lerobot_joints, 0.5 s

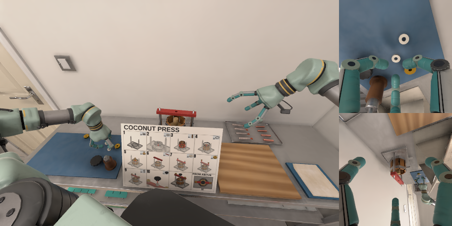R joints 90 23 -75 60 -101 99 37, 629 -64 285, 0 56 -83, -86 42 28, 130, tips 0 -73 147, 63 36 147, -63 36 147. L joints 94 90 -119 107 -120 78 19, 321 532 51, 0 0 -100, 93 38 0, 31, tips 0 24 132, 20 -12 132, -21 -12 133. Torso joints 441. Base. Head 26 40. Camera 102 39 636, 69 33 -65, 44 -90 0
{"right_j1.pos": 89.8, "right_j2.pos": 23.1, "right_j3.pos": -74.5, "right_j4.pos": 60.1, "right_j5.pos": -101.2, "right_j6.pos": 99.0, "right_j7.pos": 37.2, "right_grip.pos": 91, "right_thumb_x.pos": 0.0, "right_thumb_y.pos": -73.0, "right_thumb_z.pos": 146.7, "right_index_x.pos": 62.7, "right_index_y.pos": 36.3, "right_index_z.pos": 147.1, "right_middle_x.pos": -63.3, "right_middle_y.pos": 36.3, "right_middle_z.pos": 146.9, "left_j1.pos": 94.2, "left_j2.pos": 90.2, "left_j3.pos": -118.9, "left_j4.pos": 107.0, "left_j5.pos": -120.1, "left_j6.pos": 78.1, "left_j7.pos": 18.6, "left_grip.pos": 22, "left_thumb_x.pos": 0.0, "left_thumb_y.pos": 23.7, "left_thumb_z.pos": 132.3, "left_index_x.pos": 19.9, "left_index_y.pos": -11.8, "left_index_z.pos": 132.4, "left_middle_x.pos": -20.6, "left_middle_y.pos": -11.6, "left_middle_z.pos": 132.8, "t1.pos": 441.3, "forward.pos": 0.0, "left.pos": 0.0, "turn_left.pos": 0.0, "pan.pos": 25.8, "tilt.pos": 40.1}

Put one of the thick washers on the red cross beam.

{"right_j1.pos": 89.8, "right_j2.pos": 23.1, "right_j3.pos": -74.5, "right_j4.pos": 60.1, "right_j5.pos": -101.2, "right_j6.pos": 99.0, "right_j7.pos": 37.2, "right_grip.pos": 91, "right_thumb_x.pos": 0.0, "right_thumb_y.pos": -73.3, "right_thumb_z.pos": 146.0, "right_index_x.pos": 62.5, "right_index_y.pos": 36.5, "right_index_z.pos": 146.7, "right_middle_x.pos": -62.7, "right_middle_y.pos": 36.6, "right_middle_z.pos": 146.8, "left_j1.pos": 88.8, "left_j2.pos": 86.5, "left_j3.pos": -121.5, "left_j4.pos": 103.7, "left_j5.pos": -117.7, "left_j6.pos": 68.2, "left_j7.pos": 23.1, "left_grip.pos": 22, "left_thumb_x.pos": 0.0, "left_thumb_y.pos": 23.4, "left_thumb_z.pos": 132.7, "left_index_x.pos": 19.8, "left_index_y.pos": -11.9, "left_index_z.pos": 132.5, "left_middle_x.pos": -20.2, "left_middle_y.pos": -12.2, "left_middle_z.pos": 132.2, "t1.pos": 441.2, "forward.pos": 0.0, "left.pos": -0.1, "turn_left.pos": 0.0, "pan.pos": 25.8, "tilt.pos": 40.1}
